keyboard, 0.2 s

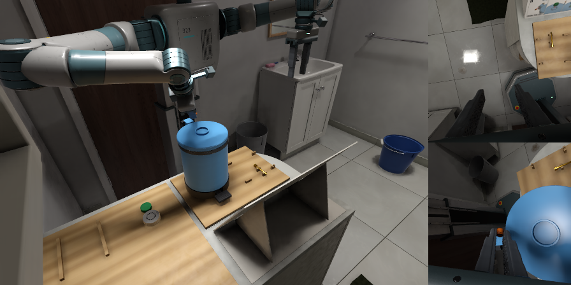R -95 364 734, 4 80 60, 15 59 -79, 13. L 329 308 950, 0 100 -1, -84 -1 -53, 60. Base. Camera 655, -3 56 83, 100 5 0

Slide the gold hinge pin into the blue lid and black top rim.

R> a37 f8 s5 i6 l10 x13
